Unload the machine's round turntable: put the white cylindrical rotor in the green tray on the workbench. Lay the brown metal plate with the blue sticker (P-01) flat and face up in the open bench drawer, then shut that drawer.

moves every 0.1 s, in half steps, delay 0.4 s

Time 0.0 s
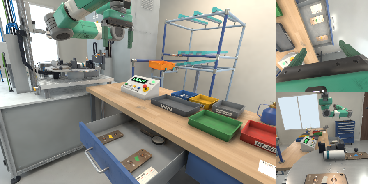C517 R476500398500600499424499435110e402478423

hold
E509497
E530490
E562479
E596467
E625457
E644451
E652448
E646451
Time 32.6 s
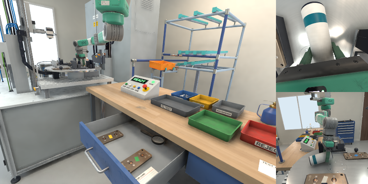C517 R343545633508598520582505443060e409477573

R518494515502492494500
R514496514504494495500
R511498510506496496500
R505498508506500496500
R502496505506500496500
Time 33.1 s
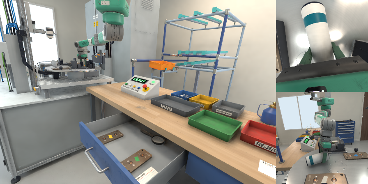C517 R347546636512597521586501449060e409478573

R501494503505500498500
R499494502503500497500
hold
R497490501500502500500
hold
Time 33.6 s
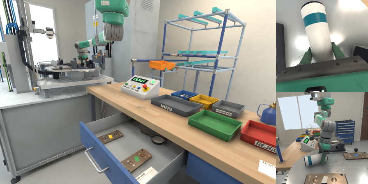C517 R350548638515595526587499451060e411479573

hold
R497494501
R498496499
R496498499
R495500496
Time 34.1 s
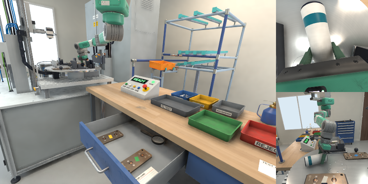C517 R350548638516595527587500451060e411479574

hold
hold
R496510499500502500514
R496510499500502500513
hold
hold
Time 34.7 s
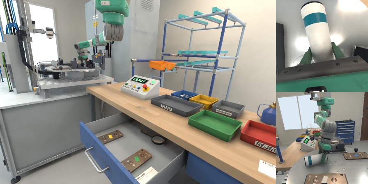C517 R350548638516595527587499451060e411479574

hold
R500500500503500499500
R502500501508500496500
R501500503511500493500
R501500503514500492500
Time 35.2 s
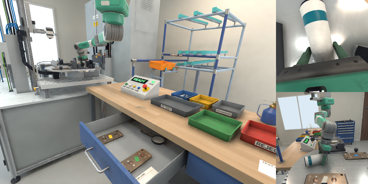C517 R349549638516595527587499451073e410480573

R502498505519500490500
R504498506521500489500
R504498506522500487500
R502498505521500489500e491492495
R504498508522500487500
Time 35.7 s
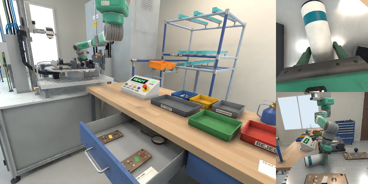C517 R349550638519592533587500451073e410480573

R505498508522500487500
R504498508522500487500
R505496508524500487500
R504496508524498487500
R502496505521498489500
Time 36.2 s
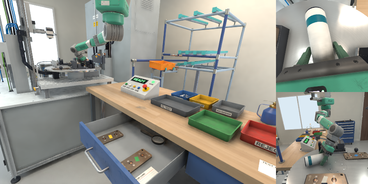C517 R350549640528582550587500451073e409479572

R504496506519500490500
R504496506517502489500
R500496504514500492500
R499496502510500495500
hold
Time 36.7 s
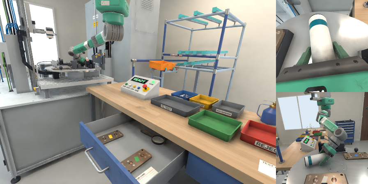C517 R351548641536568564587500451073e405480570

R500500500503500499500
hold
hold
hold
R501500503500500500460
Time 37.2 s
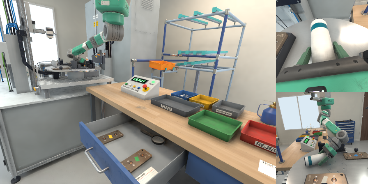C517 R352547643540558571587500451073e403482568

R501500503500500500460
R501502503500500500460
R499500502500500500490
R499500502500500500490
R499500502500500500490
